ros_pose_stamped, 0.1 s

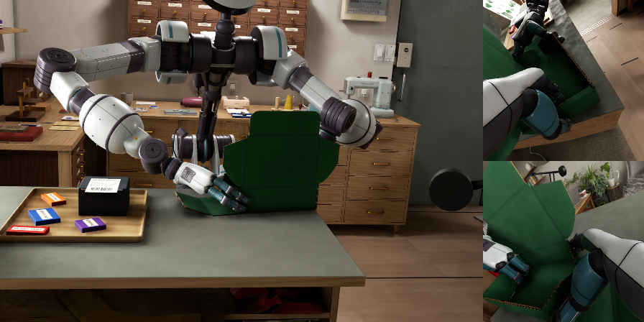R 751 -104 895, -6 88 -47, 100 7 0, 119, tips 21 -31 142, 30 145 144, 6 144 145. L 748 105 885, -1 19 -98, -2 98 19, 15, tips 22 -38 152, 30 -75 153, 6 -73 151. Base. Camera 2173 -510 1361, -93 27 -24, 27 96 6
right_pose: {position: {x: 0.7510, y: -0.1038, z: 0.8952}, orientation: {x: -0.586, y: -0.625, z: -0.351, w: 0.378}}
right_gripper: {position: 0.1190}
right_thumb: {thumb_x: 0.0210, thumb_y: -0.0309, thumb_z: 0.1423}
right_index: {index_x: 0.0295, index_y: 0.1452, index_z: 0.1441}
right_middle: {middle_x: 0.0059, middle_y: 0.1444, middle_z: 0.1454}
left_pose: {position: {x: 0.7484, y: 0.1053, z: 0.8855}, orientation: {x: 0.009, y: -0.995, z: -0.096, w: 0.005}}
left_gripper: {position: 0.0154}
left_thumb: {thumb_x: 0.0218, thumb_y: -0.0384, thumb_z: 0.1523}
left_index: {index_x: 0.0298, index_y: -0.0751, index_z: 0.1526}
left_middle: {middle_x: 0.0058, middle_y: -0.0732, middle_z: 0.1509}
base: {forward: 0.0000, left: 0.0000, turn_left: 0.000}

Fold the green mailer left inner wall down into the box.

right_pose: {position: {x: 0.7507, y: -0.1033, z: 0.8946}, orientation: {x: -0.586, y: -0.625, z: -0.351, w: 0.378}}
right_thumb: {thumb_x: 0.0211, thumb_y: -0.0302, thumb_z: 0.1424}
right_index: {index_x: 0.0301, index_y: 0.1425, index_z: 0.1453}
right_middle: {middle_x: 0.0059, middle_y: 0.1445, middle_z: 0.1453}
left_pose: {position: {x: 0.7482, y: 0.1050, z: 0.8855}, orientation: {x: 0.008, y: -0.996, z: -0.093, w: 0.007}}
left_gripper: {position: 0.0166}
left_thumb: {thumb_x: 0.0218, thumb_y: -0.0374, thumb_z: 0.1533}
left_index: {index_x: 0.0298, index_y: -0.0801, index_z: 0.1546}
left_middle: {middle_x: 0.0058, middle_y: -0.0792, middle_z: 0.1549}
base: {forward: 0.0001, left: 0.0000, turn_left: 0.000}
